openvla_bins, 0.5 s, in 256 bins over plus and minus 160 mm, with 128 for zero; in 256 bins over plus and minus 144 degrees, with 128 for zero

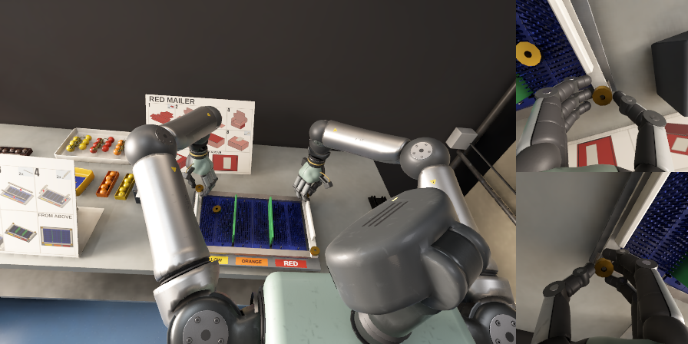R 182 82 1061, -10 77 63, -84 27 -47, 23, tips 0 -18 145, 23 10 145, 0 22 148, -23 10 145. L -212 54 1029, -11 77 63, -91 -33 24, 32, tips 0 26 145, 23 -24 146, 0 -24 147, -23 -24 147. Base. Camera 806, 11 -72 -68

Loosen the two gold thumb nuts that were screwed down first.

128 128 128 128 128 128 17 128 128 128 128 128 128 128 128 128 128 128 128 127 128 129 128 126 127 42 128 124 128 128 132 128 128 133 128 128 132 128 128 128 128
